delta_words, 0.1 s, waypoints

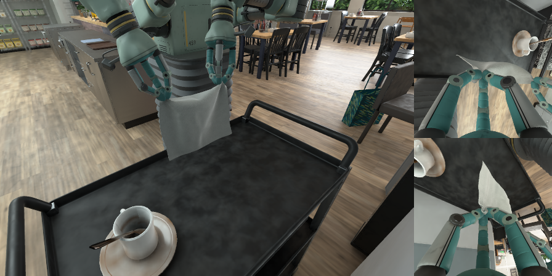R -114 194 472, 40 91 -6, 59 -20 78, 0, tips 0 -6 147, 7 6 148, -5 4 148. L 31 194 575, -7 91 -40, -14 -40 -90, 0, tips 0 6 148, 9 -6 148, -6 -2 148. Camera 1279, -1 57 82, 100 2 0

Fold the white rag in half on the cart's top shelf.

R right 0 tipaway 0 open 40t500528481i466479470m533481469 L down 1 tipaway 0 open 39t500472480i467520471m533518470
